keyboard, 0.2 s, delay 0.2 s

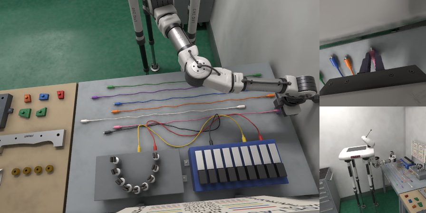R 488 810 311, 14 99 1, 10 0 -100, 13. Base. Camera 824, -6 92 39, 100 6 0

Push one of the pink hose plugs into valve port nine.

> a31 r28 s6 e8 x13
